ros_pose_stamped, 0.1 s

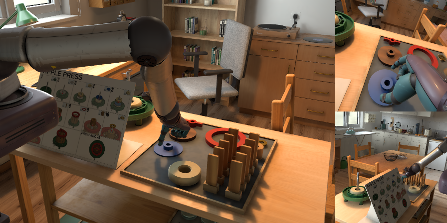R 544 -206 59, 11 34 -93, 97 -25 2, 48, tips 15 4 124, 15 92 125, 7 43 74, -10 40 66, -21 39 60. Base. Camera -425 -663 651, 82 39 -41, 43 -90 1
pose: {position: {x: 0.5437, y: -0.2058, z: 0.0590}, orientation: {x: -0.775, y: -0.605, z: -0.150, w: 0.102}}
gripper: {position: 0.0482}
thumb: {thumb_x: 0.0149, thumb_y: 0.0042, thumb_z: 0.1245}
index: {index_x: 0.0148, index_y: 0.0915, index_z: 0.1253}
middle: {middle_x: 0.0066, middle_y: 0.0432, middle_z: 0.0743}
ring: {ring_x: -0.0102, ring_y: 0.0401, ring_z: 0.0663}
little: {little_x: -0.0214, little_y: 0.0387, little_z: 0.0597}
base: {forward: 0.0000, left: 0.0000, turn_left: 0.000}

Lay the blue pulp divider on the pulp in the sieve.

pose: {position: {x: 0.5441, y: -0.2062, z: 0.0370}, orientation: {x: -0.775, y: -0.605, z: -0.149, w: 0.101}}
gripper: {position: 0.0372}
thumb: {thumb_x: 0.0150, thumb_y: 0.0108, thumb_z: 0.1244}
index: {index_x: 0.0147, index_y: 0.0818, index_z: 0.1251}
middle: {middle_x: 0.0066, middle_y: 0.0432, middle_z: 0.0742}
ring: {ring_x: -0.0101, ring_y: 0.0399, ring_z: 0.0669}
little: {little_x: -0.0211, little_y: 0.0386, little_z: 0.0594}
base: {forward: -0.0001, left: -0.0001, turn_left: 0.000}
